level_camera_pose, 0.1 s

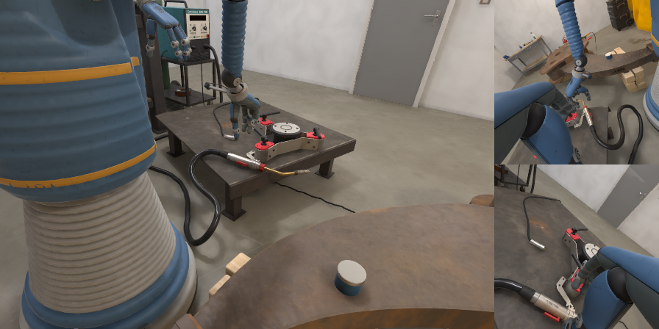R -4 525 1230, 0 100 -2, 49 2 87, 68, tips 26 28 198, 42 121 200, 11 121 199, -19 65 107. L -379 218 1391, 0 100 -1, -92 0 38, 154, tips 26 17 196, 37 -167 198, 7 -168 200, -22 -169 194. Camera 744, 2 50 87, 100 -4 0
R499631557500600498549502587068t500500500i500500500m500500500r500500500 L405554598500600499408500538154t500500500i500500500m500500500r500500500

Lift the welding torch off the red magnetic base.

R494630570500600500546500589068m500501500
